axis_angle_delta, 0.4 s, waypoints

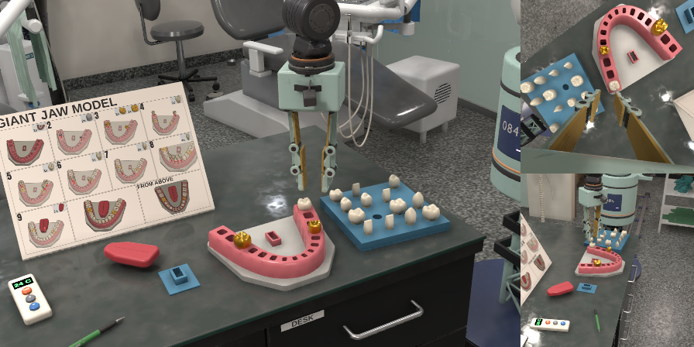R 693 -7 104, 1 0 -100, 76 -65 0, 36. Base. Camera 1234 996 689, -35 -83 -45, -91 42 -6

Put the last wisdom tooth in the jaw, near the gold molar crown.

position: -4.0 -1.3 -0.1; rotation: 0.00 0.01 -1.00 30.2
base: 0.0 0.0 0.0
